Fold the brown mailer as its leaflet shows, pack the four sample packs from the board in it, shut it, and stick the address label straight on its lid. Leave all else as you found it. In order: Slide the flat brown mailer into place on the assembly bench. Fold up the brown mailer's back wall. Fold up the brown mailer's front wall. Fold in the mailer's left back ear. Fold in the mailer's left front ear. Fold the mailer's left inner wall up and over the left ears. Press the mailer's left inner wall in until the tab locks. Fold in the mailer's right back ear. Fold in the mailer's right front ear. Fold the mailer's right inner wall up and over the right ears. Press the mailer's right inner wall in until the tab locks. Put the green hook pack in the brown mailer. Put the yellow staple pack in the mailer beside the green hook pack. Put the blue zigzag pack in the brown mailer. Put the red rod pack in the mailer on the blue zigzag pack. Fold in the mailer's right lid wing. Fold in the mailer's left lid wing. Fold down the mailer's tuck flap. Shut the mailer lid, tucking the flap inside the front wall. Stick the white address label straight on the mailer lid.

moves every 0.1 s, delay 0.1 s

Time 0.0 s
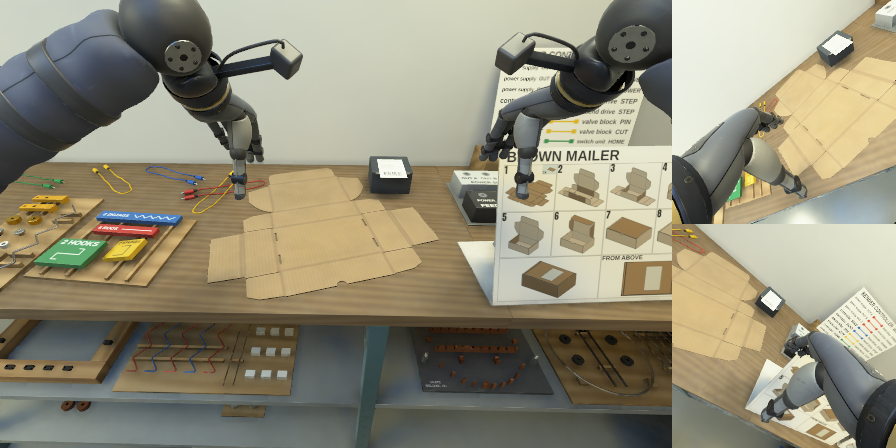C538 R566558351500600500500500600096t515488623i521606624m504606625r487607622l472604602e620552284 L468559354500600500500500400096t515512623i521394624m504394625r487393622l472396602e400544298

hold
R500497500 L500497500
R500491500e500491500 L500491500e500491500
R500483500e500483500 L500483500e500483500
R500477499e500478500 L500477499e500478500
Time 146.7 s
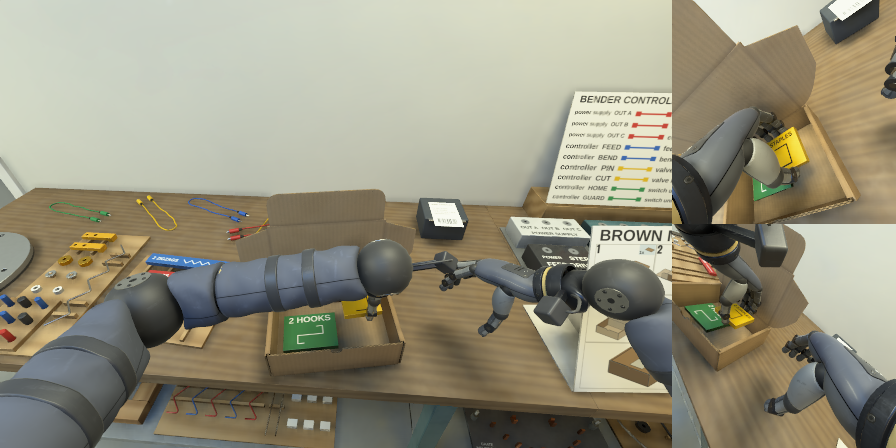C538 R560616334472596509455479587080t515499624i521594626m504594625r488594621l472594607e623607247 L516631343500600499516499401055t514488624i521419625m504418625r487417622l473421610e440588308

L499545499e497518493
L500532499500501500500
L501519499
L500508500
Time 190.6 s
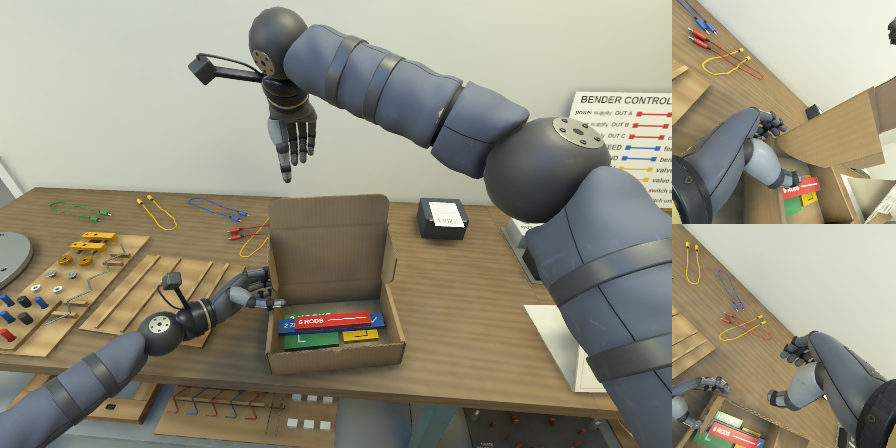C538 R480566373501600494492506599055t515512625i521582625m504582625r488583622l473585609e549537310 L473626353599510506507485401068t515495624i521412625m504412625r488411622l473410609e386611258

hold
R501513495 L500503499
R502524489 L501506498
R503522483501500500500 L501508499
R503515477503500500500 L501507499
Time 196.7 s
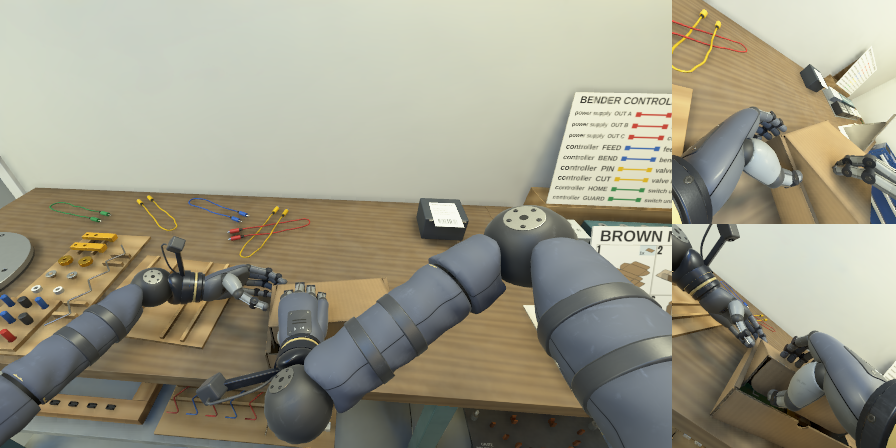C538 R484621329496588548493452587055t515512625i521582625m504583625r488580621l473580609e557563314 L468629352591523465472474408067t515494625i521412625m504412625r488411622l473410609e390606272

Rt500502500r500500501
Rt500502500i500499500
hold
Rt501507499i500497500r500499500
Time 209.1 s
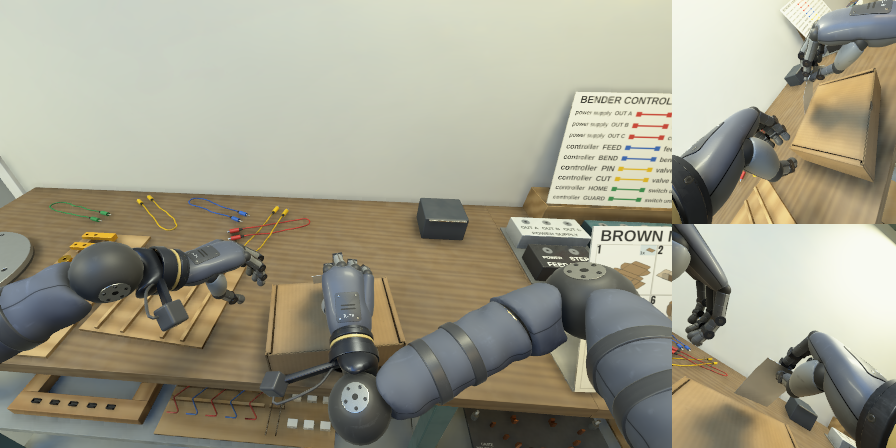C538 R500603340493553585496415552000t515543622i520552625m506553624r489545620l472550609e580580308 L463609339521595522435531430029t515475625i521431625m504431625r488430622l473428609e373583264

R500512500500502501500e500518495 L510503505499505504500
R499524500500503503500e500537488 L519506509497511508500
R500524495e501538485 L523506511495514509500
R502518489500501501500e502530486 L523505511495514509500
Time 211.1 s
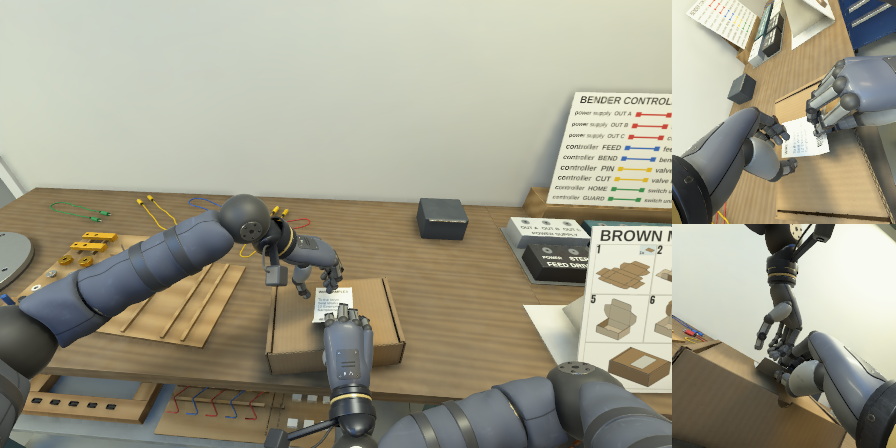C538 R501624332493552585499415552000t517543622i522552626m503553624r488548621l472550609e584611291 L496620346498600504408500462029t515475625i521431625m504431625r488430622l473428609e407588299

L508514496
R501503501499500500500t503526487m501490495r501494497 L503515496
L502515497
L501509499
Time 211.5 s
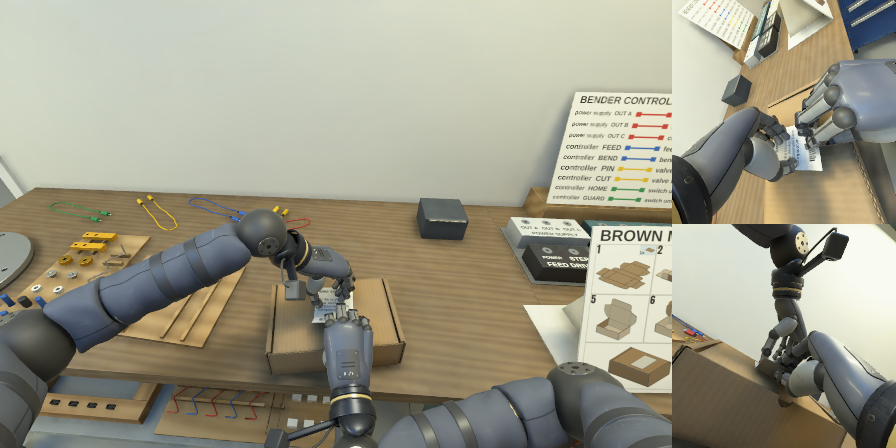C538 R501624332493552585499415552000t517543622i522552626m505553624r488548621l472550609e584610291 L499625344498600504408500462029t515476625i521431625m504431625r488430622l473428609e408591298

Rr501492496 L500508499
hold
Li500498501
Rt502520490i497482491m499493496r502493496
R501500501t501507498i499494498m500497499r501498499
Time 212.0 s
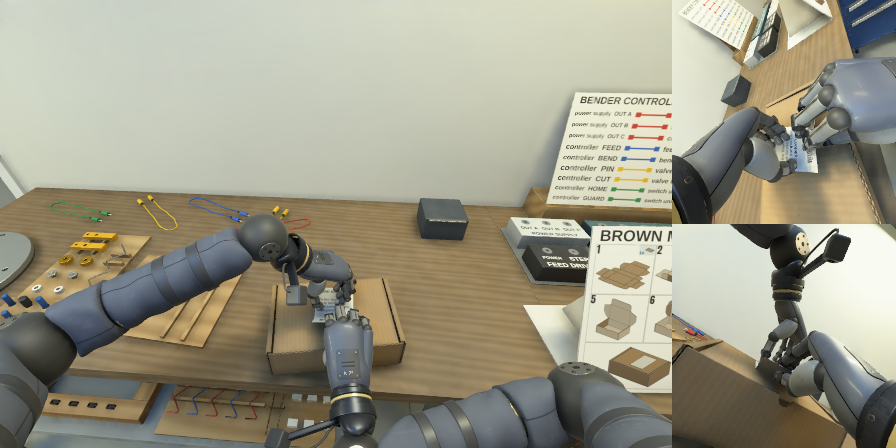C538 R501624332493552585499415552000t517542623i522552625m505552624r487548621l472550609e584611291 L500625344498600505408501462030t514476625i521432625m504431625r488430622l473428609e408591298

R501499501t500499500i500501500m500501500r500501500l500501500
R501498501t500498500i500502500m501502500r500502500l500503500 Li501497501
R501497501t500497500i500503500m501504500r500503500l500504500
R501496501t500497499i500505500m501505500r500504500l500505500 Lt502498500i501496501
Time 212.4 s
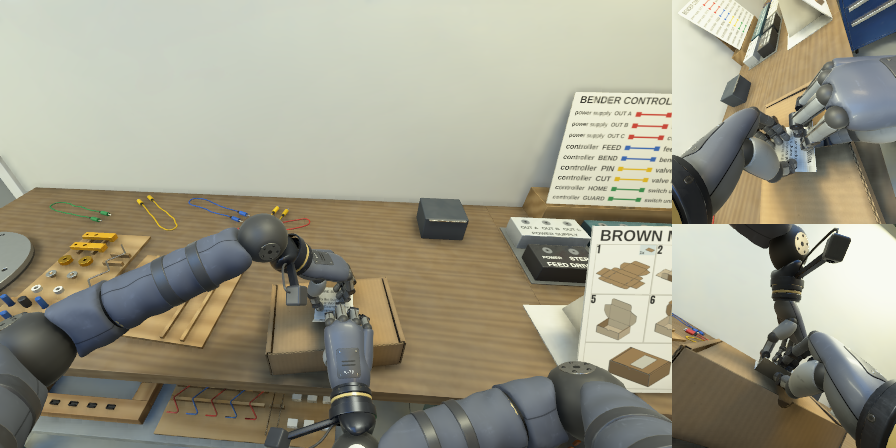C538 R501624332493553585499415553003t517537624i522554626m506555624r487551622l472553609e584610291 L499625344498600505408500462030t515476625i521432625m504431625r488430622l473428609e408591298

R501496500t499491500i500511500m500509501r501511500l500513500
R501497496t498491500i499509500m499507501l500511500
R501499491t497492501m498505501r501509500l500509500e501507493 Li500495501
R501499488t497496500r500505500l500504500e502511490 Lt501498499
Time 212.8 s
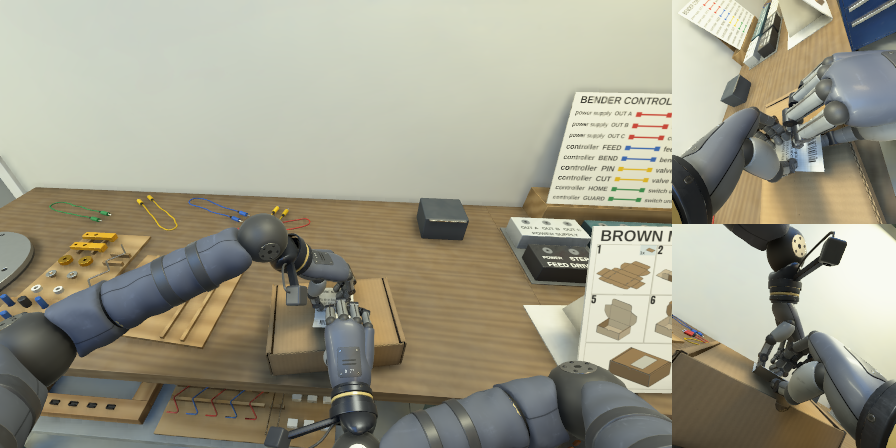C538 R501623331494553585499415553021t516528624i521564626m505563625r488562622l473565609e584611290 L500626343499600505408501462029t516476625i522432625m504431625r488430622l473428609e408591298

R501498487m499501500e502511490
R501495486t498498500m500501500e502512488
R500491485m500501500e502512487 Lt499500500i499495501
R500492490e501508492 Lt499501500m500499500
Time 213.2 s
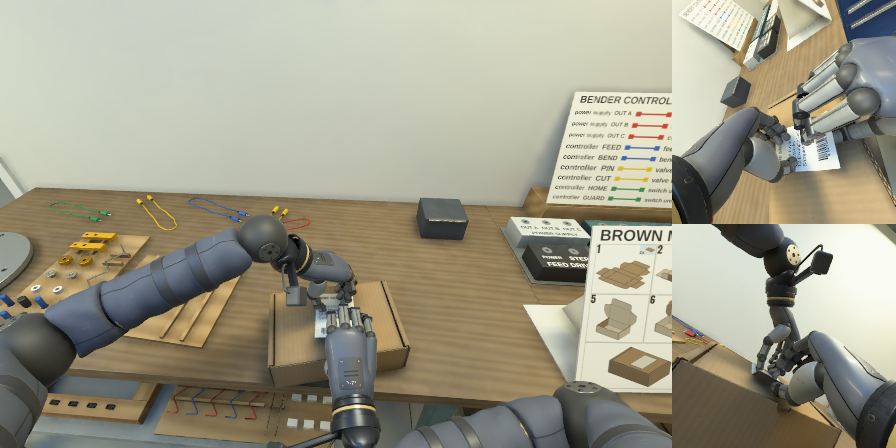C538 R502621325494553585499415553027t513522625i521564626m504564625r488564622l473567609e585616285 L500625343499600505407501462027t517474624i522432625m504431625r488430622l473428609e408591298

Rt500504499
R499498497t501506499 Lt498502501i499495501
Rt501507499 Lt498502501
Rt501507499 Li499494501
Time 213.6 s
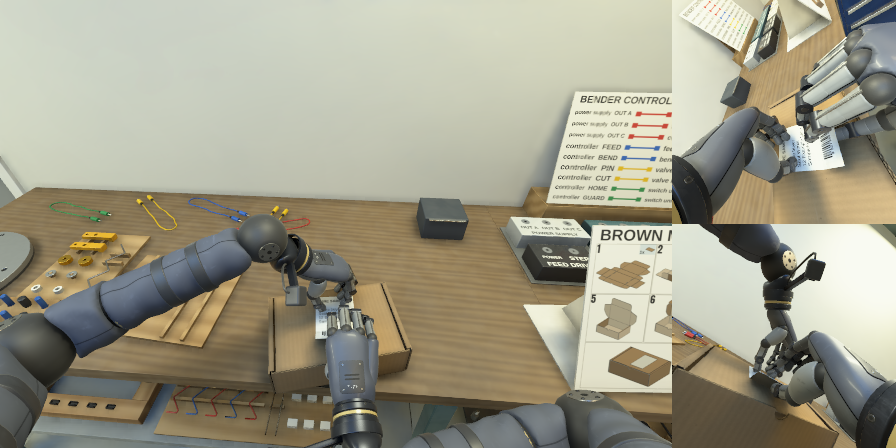C538 R502620325494552585499415552025t514524625i521564626m504564625r488564622l473567609e585617284 L500625343499600505407501462028t516474624i521431625m504430625r488430622l473428609e408591298

R499500499t501507498 L498503501t497503501
R499501500t501507498 L498500500
R498502501t502506499 L499496500
R498502501t502504499 L500493499t500501500i500497501
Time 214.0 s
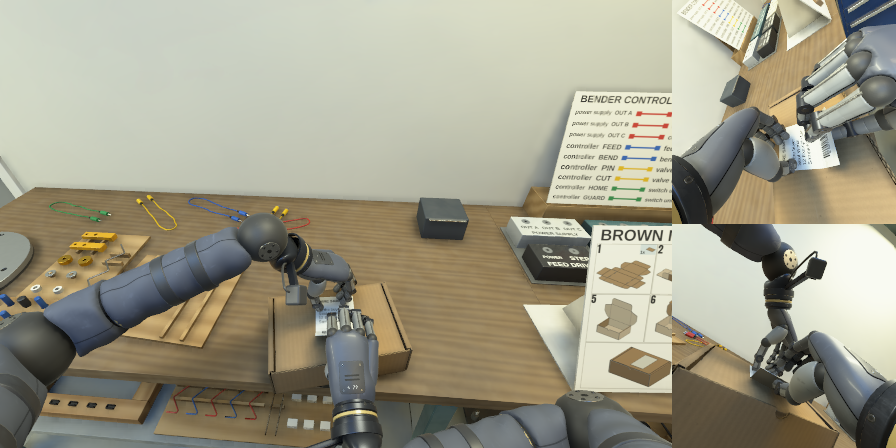C538 R501620325493553585499415553018t514531623i521564626m504564625r488564622l473567609e585617284 L499624343498600504408500462033t514477625i520426626m504430625r488430622l473428609e408590298

L500494499t501499500i501502500
R500501500t502500500 Li501504499
Rt502499501 L499499500i500504499
Rt502498501
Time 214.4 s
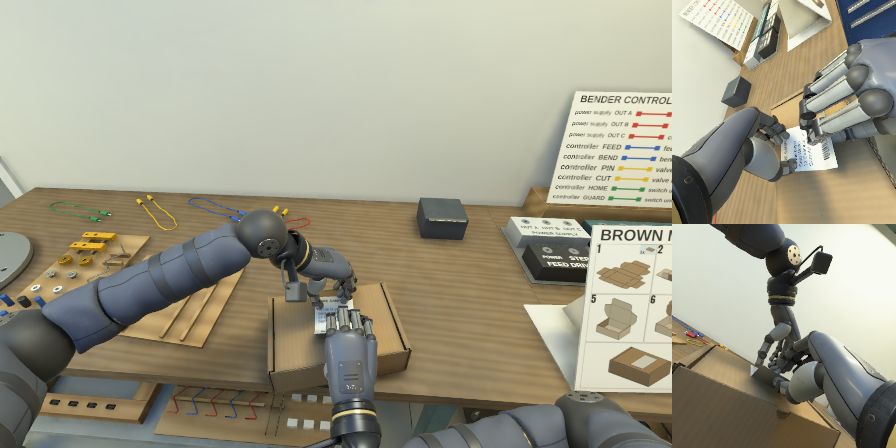C538 R501621325493553585499415553017t515532623i521564626m504564625r488564622l473567609e585617284 L499623343498600504408500462031t514476625i521430625m504430625r488430622l473428609e408590298

Rt501500501i500495500m500496500r500496500l500496500 L498500499i500501500
Rt500502501i500494500m500495500r500495500l500495500 L488499494500497500500
R499502500i500494500m500495500r500495500l500495500 L478497489500495500500
R499502499t499504501i500494500m500495500r500495500l500495500 L474497485500495500500
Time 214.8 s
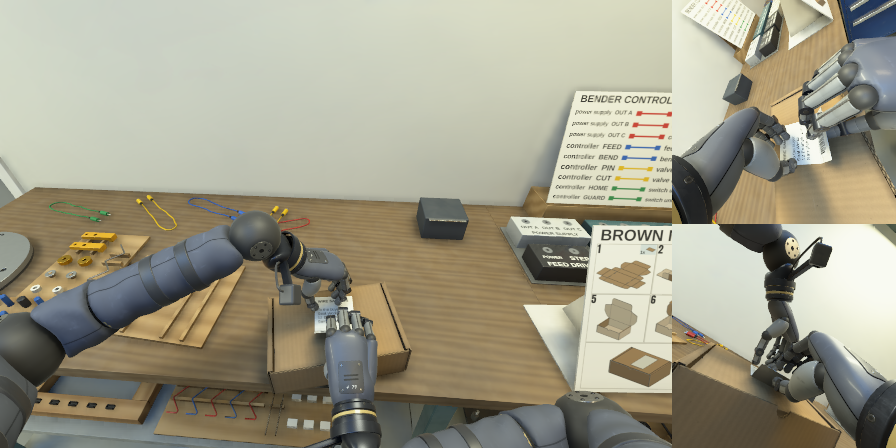C538 R501621325493553585499415553011t515533624i521559626m504560625r488560622l473562609e585617284 L494622340498600504409500458030t514476625i521430625m504430625r488430622l473428609e402589295

R500501498t500504500i500494500m500495500r500495500l500495500 L474499483500495500500e474495483
R501502498t500505500i500493500m500495500r500495500l500495500 L476502481
Rt500506500m500495500r500495500l500495500 L480504481
R500502500t500505500m500495500r500496500l500496500 L488507488
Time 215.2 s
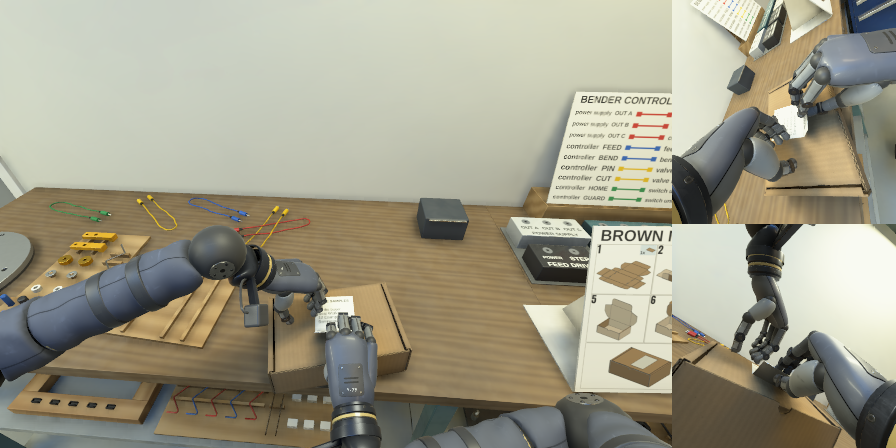C538 R501622325493553585499415553000t515538625i521553626m504554626r487554622l472556609e585617283 L484623332498600505411500454030t514476625i521430625m504430625r488430622l473428609e392588287

R500502500t500502499i500496499m500499500r500494500l500495500 L496508497
Rt501510496i499492497m500499498r500497499l500494500 L500509501
Rt502519492i499488495m500497497r501496498 L501509501
Rt503525489i498487494m500495497r501496498 L500506500
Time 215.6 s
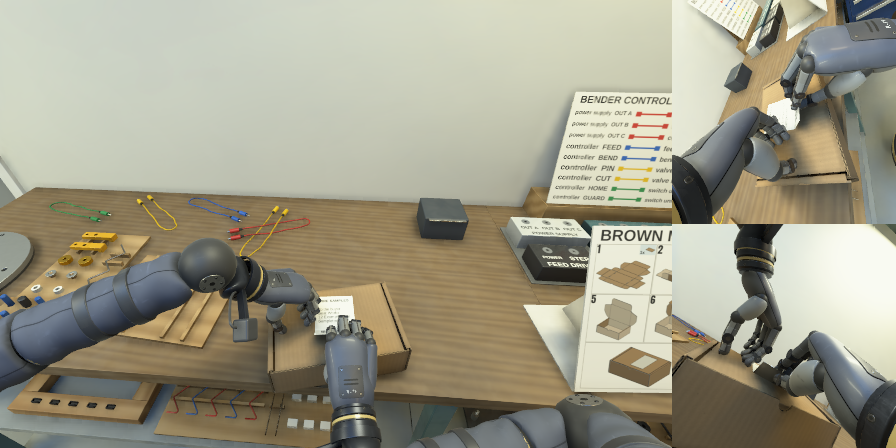C538 R501623324493553585499415553000t515539624i522550626m504552624r487551622l472549610e585618283 L483626332498600505411500454031t514476625i521431625m504430625r488430622l473428609e391589286

Rt503523490i498488495 Lt501499499
R500497505i498487495r500498499
R500494509t503521491r500498499
R500493510
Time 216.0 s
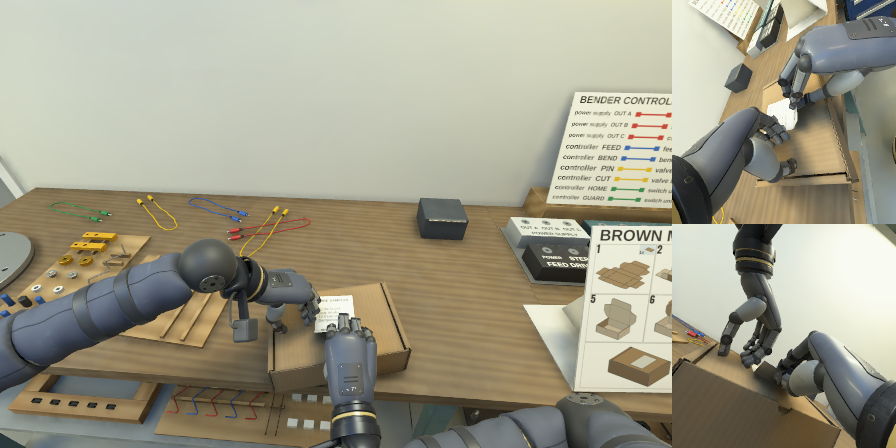C538 R501621326493553585499415553000t515541624i520551626m504552624r488549621l472548609e585617284 L483626332498600505411501454030t515476624i521431625m504430625r488430622l473428609e391590286

R500493510i499486494
R500496507
R500499505
hold
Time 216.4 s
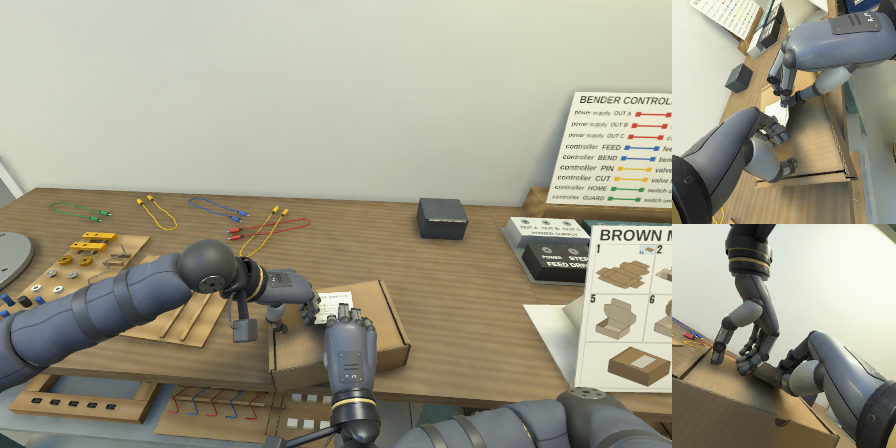C538 R501619328493553585499415553000t515541624i520551626m504552625r488548621l472548609e585616285 L483626332498600505411501454030t515475624i521431625m504430625r488430622l473428609e391590286

Lt500500501i501499501
hold
R499500505500501500500 L500506504499502501500
R499500509500503500500 L500506510499503501500
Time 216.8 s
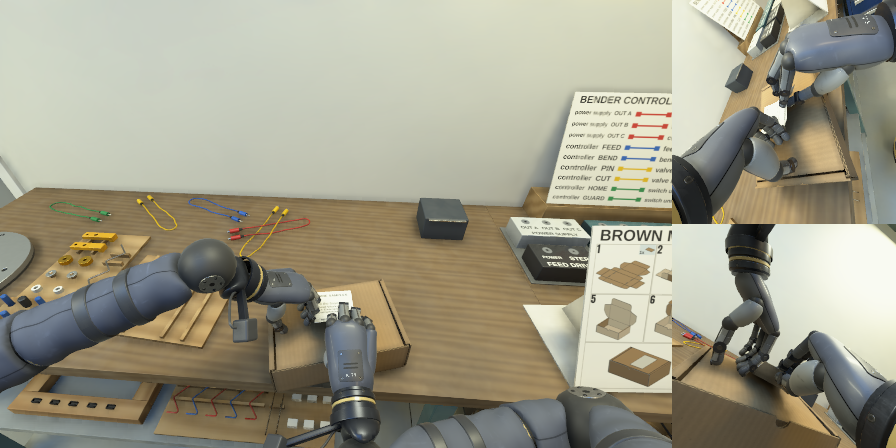C538 R501619329494553585500415553000t515541624i520551626m504552625r488548621l472548609e585616286 L483626333498600505411501455030t516476625i521432625m504430625r488430622l473428609e391590286

R499501511500504500500 L500506514500504501500t499500500
R499501512500504500500t502520492m501494497r500499500e493499504 L499505515500504500500t496499499i500497500
Re496498504 L498500511
R500499504 L496494506t495499499
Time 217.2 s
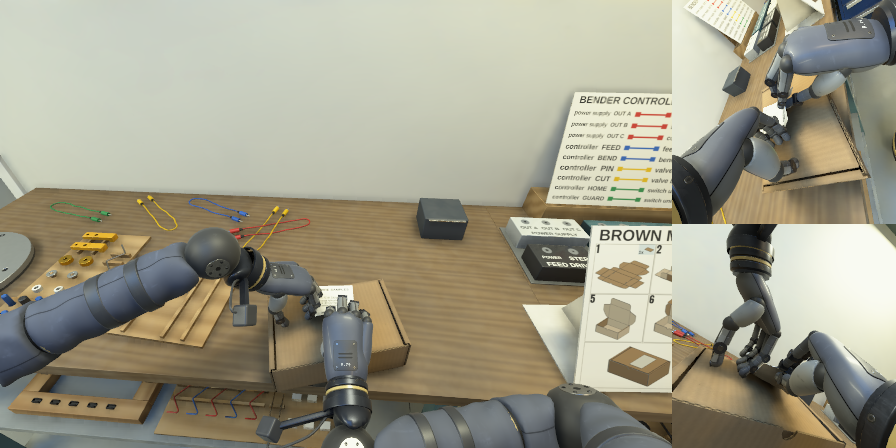C538 R501619333498552585502415552000t515541624i520551626m504552625r488547621l472548609e582616287 L483625337498600504409500459030t515476624i522431625m504430625r488430622l473428609e393589288

R501490503 L487491503501499500500t499500500i499498501
R502480504 L479492502501498500500i499500500
R501477505 L484496501500498500500t501500500i499501500
R500477508e499489510 Lt501500500
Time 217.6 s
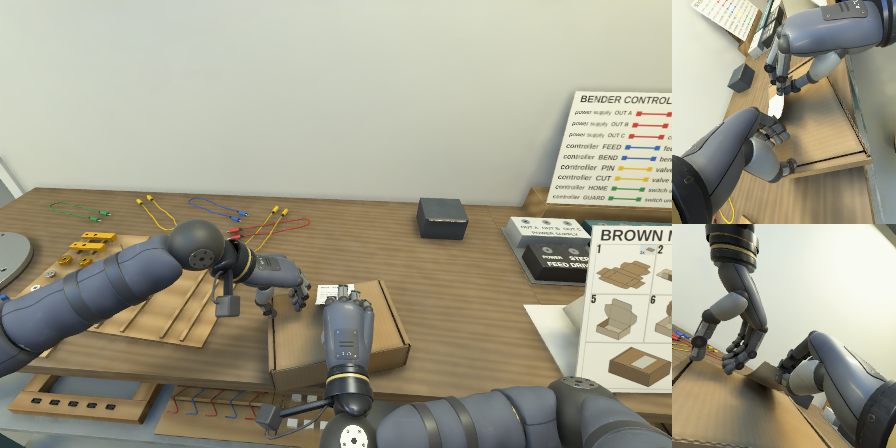C538 R502611335498552585502415553000t515541624i520551626m504552625r488547621l472548609e583614289 L476622338498600505410500457030t514476624i521430626m504430625r488430622l473428609e389587285

R501479510500499500500e502487510 Li500501500
R501479510500496499500e507486508
R501482509500490498500e518483506
R500486508500487498500e525481504
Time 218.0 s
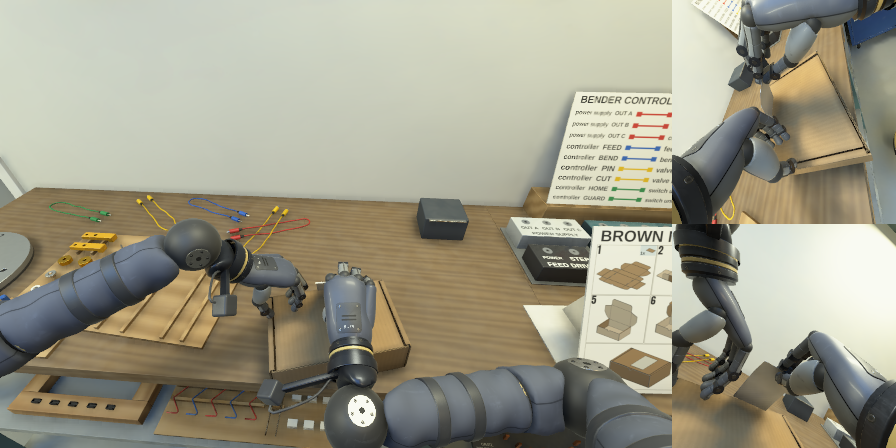C538 R501602339491553585495415552000t515541624i520551626m504552625r488547621l472548609e587607292 L476623338498600504410500457030t515476624i521431626m504430625r488430622l473428609e389587285

R500492505500491499500
hold
R500500500
hold
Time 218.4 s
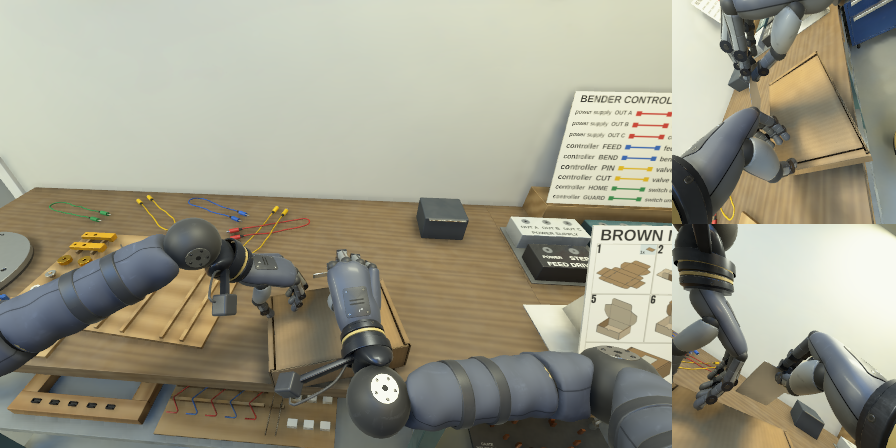C538 R501601340486553584492415552000t515541624i520551626m504552625r488547621l472548609e591604292 L476622338498600504410500457030t515476624i521431626m504430625r488430622l473428609e389587285

R500502498 L501497501
R499512490500499500500 L510485506500497500500
R499522482500497501500 L518475511500494500500
R501523481 L514481508500495500500
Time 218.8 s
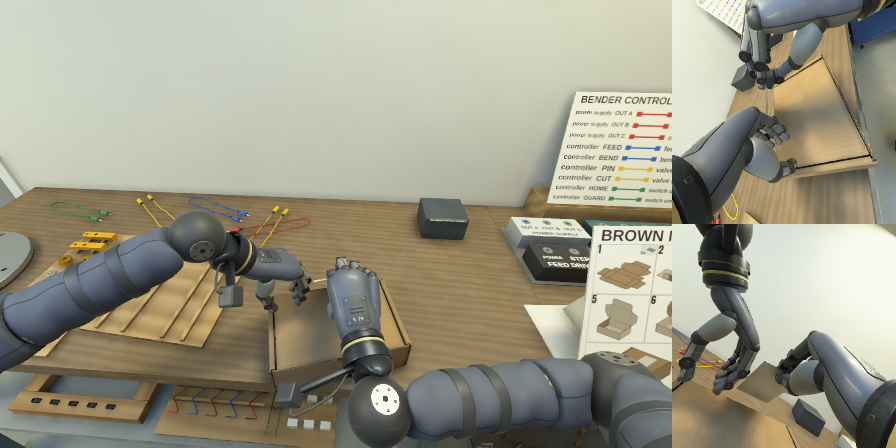C538 R501606336484553584491415552000t515541624i520551626m504552625r488547621l472548609e592607290 L480617340498600504412500453030t515476624i521431626m504430625r488430622l473428609e393585289

R502520483e502509491
R501518485t502519492r500499500
R501518486
R502520488
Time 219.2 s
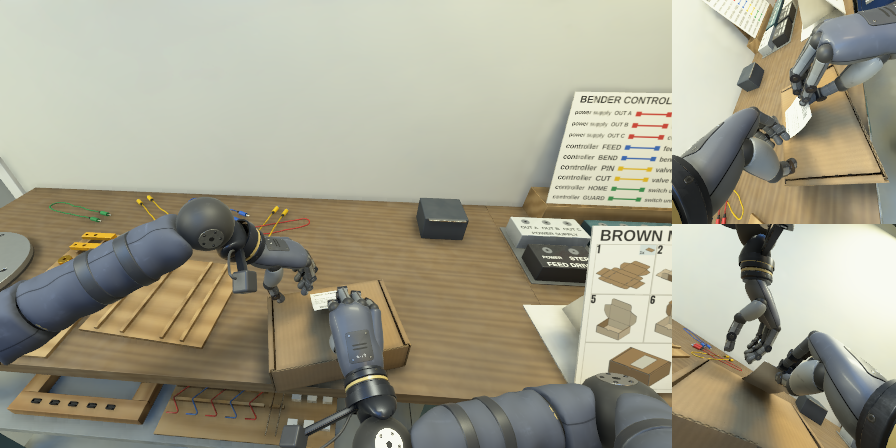C538 R502616328484553584491415552000t515541624i520551626m504552625r488546621l472548609e593611285 L481615341498600504413500452030t515476624i521431626m504430625r488430622l473428609e394585290

R503519491
R502512495
hold
hold
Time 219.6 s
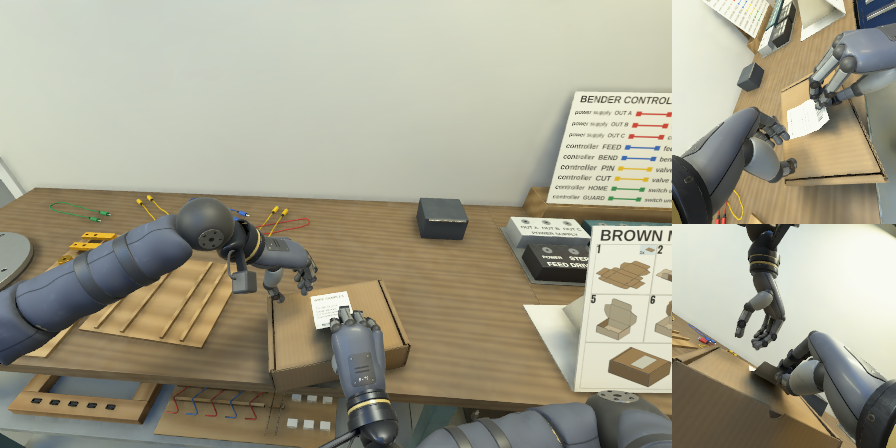C538 R502620326484553584491415552000t515541624i520551626m504552625r488546621l472548609e593614283 L481615341498600504412500452030t515476624i521431626m504430625r488430622l473428609e393585290

hold
hold
R501504501500498500500 L511503499
R501508502500497500500e507495501 L522506498
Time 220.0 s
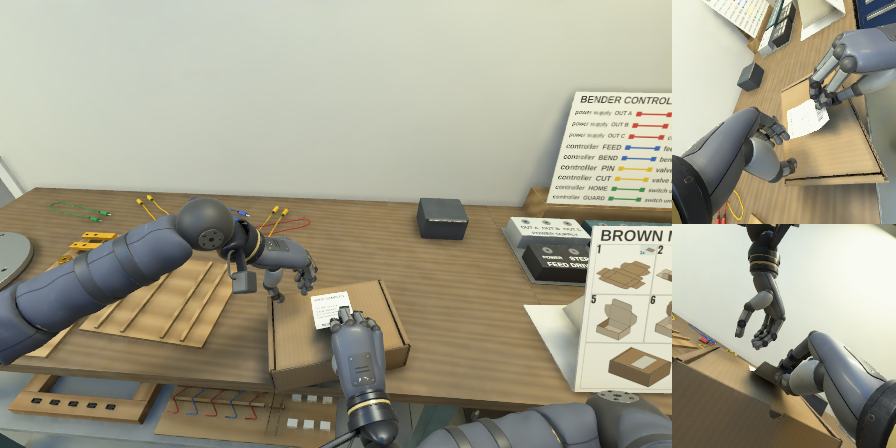C538 R502621327482553583490415552000t515541624i520551626m504552625r488546621l472548609e594613283 L485616341498600504412500452030t515476624i521431626m504430625r488430622l473428609e395585291

R502510501500498500500 L527508498501500500500
R502509500t501518492m500493496r501498499 L527508499
R500506499 L526507498500500499500
Rm500495497 L524507497
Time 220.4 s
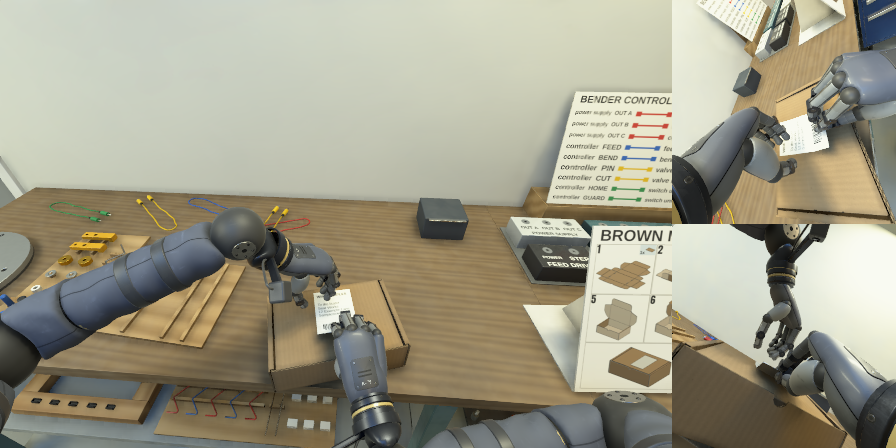C538 R502624327481553583490415551000t515541624i519551626m504551624r488548621l472548609e595613282 L495619340498600505412501452030t515476624i521431626m504430625r488430622l473428609e403588296

L516510498
L507512498
L502512498
Rm500496499 L501512498e498502498
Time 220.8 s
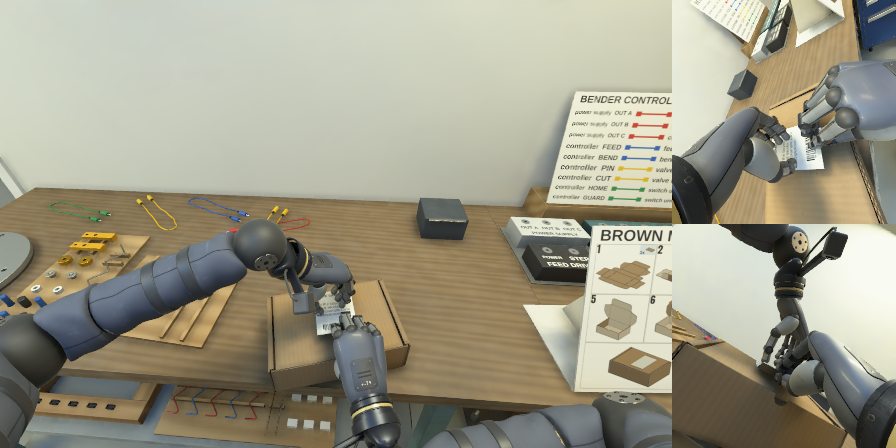C538 R502624327481553583490415552000t514541624i519551626m504551624r488548621l472548609e595613282 L500625339499600505412501452030t515476624i521431626m504430625r488430622l473428609e406591297

L500513499e498503497
L499514500
L499513500500500500500
Rm501498499r501495497
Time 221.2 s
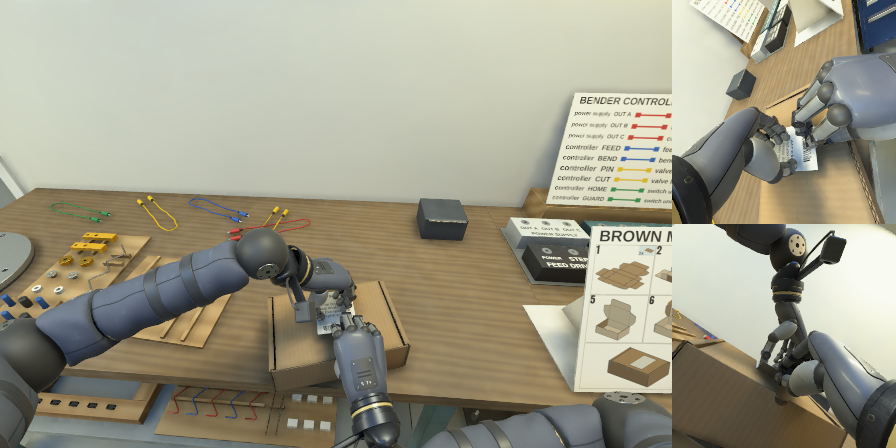C538 R502624327482553583490415552000t514540624i519550626m503550624r488549622l472548609e595613283 L500626340499600506412502452031t515477624i521432625m504430625r488430622l473428609e406592297

R500500500 Lt500497500i500501500m500501500
Lt501493499i500503499m500502499
L498511500t501488498i500506499m500503499
L498503500t501487497
